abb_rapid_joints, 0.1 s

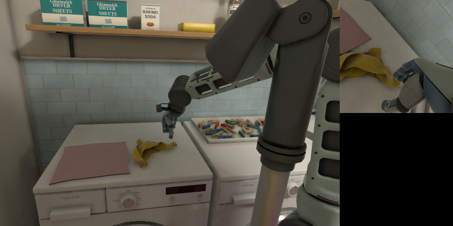R joints -25 -1 20 116 -32 40 56, 662 256 957, -4 -1 -100, 99 15 -4, 50, tips 13 8 104, 18 71 105, 3 71 105, -10 71 102, -23 73 92. Camera -96 398 1294, 93 -18 -31, -18 -98 3
MoveAbsJ [-24.7,-0.8,19.7,115.9,-31.5,40.1,55.9], vmax, fine, tool0;
g_MoveTo 50.3;
Set_thumb [12.6,7.9,104.2];
Set_index [17.7,70.8,105.2];
Set_middle [3.5,70.8,105.0];
Set_ring [-10.3,71.4,101.8];
Set_little [-22.8,73.3,91.8];

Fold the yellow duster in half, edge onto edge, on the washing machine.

MoveAbsJ [-24.7,4.9,19.8,110.0,-31.2,40.6,53.1], vmax, fine, tool0;
g_MoveTo 50.5;
Set_thumb [12.6,7.8,104.2];
Set_index [17.7,71.2,105.2];
Set_middle [3.5,71.2,105.0];
Set_ring [-10.2,71.0,101.8];
Set_little [-22.7,73.3,91.8];
